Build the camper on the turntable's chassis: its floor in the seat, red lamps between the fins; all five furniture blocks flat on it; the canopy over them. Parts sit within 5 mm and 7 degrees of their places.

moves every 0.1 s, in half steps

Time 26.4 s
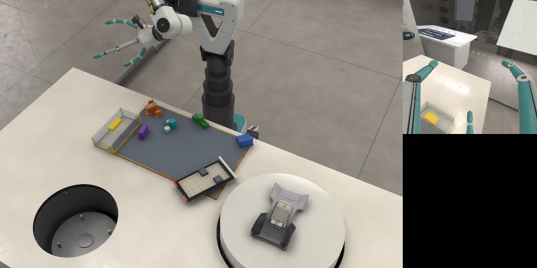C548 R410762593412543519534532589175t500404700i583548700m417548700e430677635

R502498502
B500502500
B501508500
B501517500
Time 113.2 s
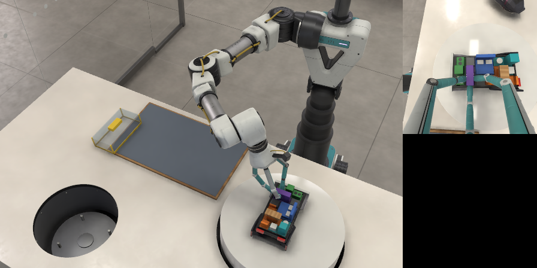C548 R551808463534593485419521445018t500485699i514508699m488507699e496761555

Rt500501500i499499500m501499500
Rt500499500i501500500m499500500
Rt500499500i501501500m499501500
Rt500498500i502501500m498501500
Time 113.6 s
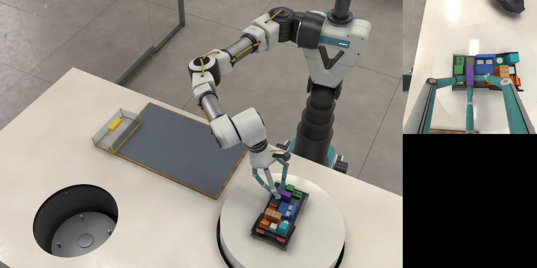C548 R551808463534593485419521445021t500483700i516509699m487508699e496761555

Rt500498500i502501500m497502500
Rt500497500i502501500m497502500
Ri501501500m497502500
Rt500498500m498501500
hold
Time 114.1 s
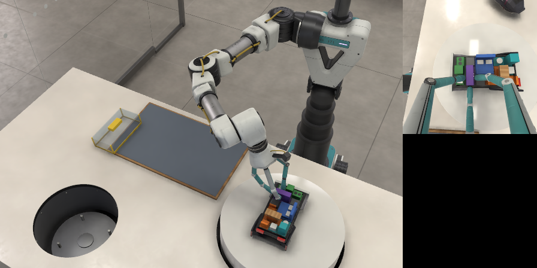C548 R551808463534593485419521445028t500479700i518510699m482510699e496761555

hold
R502492502
R502484502
R502470502500500502500
R499460504
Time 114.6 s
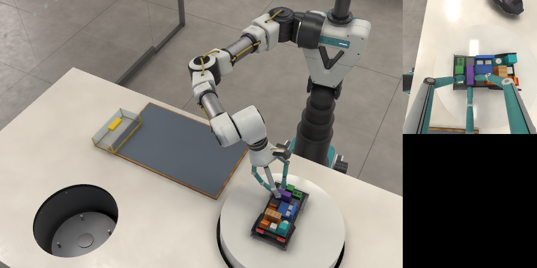C548 R551805463534593486419521445028t500479700i518510699m482510699e497760555

R484456515497504509500
R464462528494506515500t500497500i502501500m497501500
R438478546492510524500t500492500i507504500m493504500
R420494559490514530500t500487500i512507500m488507500
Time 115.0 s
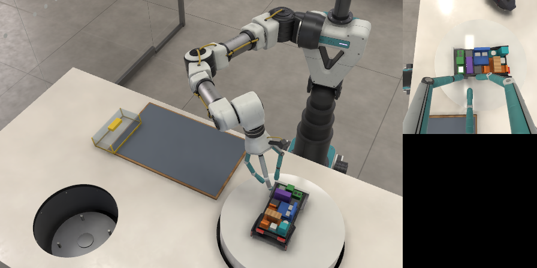C548 R542799468523595481415510448040t500473700i523513700m477513699e493755559

R407508567489518532500t500485500i514508500m486508500
R400512570489518532500t500484500i515509500m485509500
R398512573491518532500t500484500i515509500m485508500
R396512573492516530500t500483500i515509500m485509500
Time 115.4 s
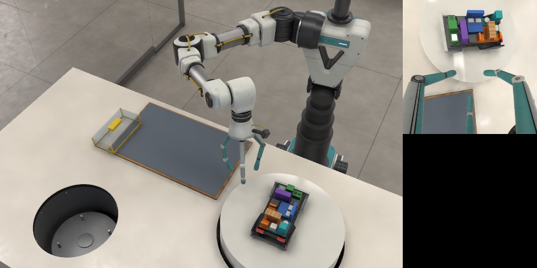C548 R522802480502596472410490458084t500451700i542524700m458524700e483753575

R396512571496516527500t500483500i515508500m486508500
R394512571495516523500t500484500i514508500m486509500
R393512569497516519500t500488500i511506500m489506500
R393512569500516514500
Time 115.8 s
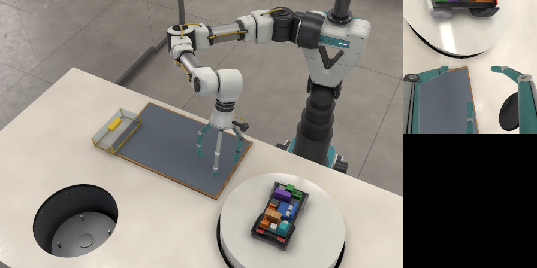C548 R501804493486594470408476468123t500431700i559534700m441534700e476754592

R393512569502516510500e479504588
R391512567503514508500e483504588
R391510569503514506500e487504587
R391512569503514504500
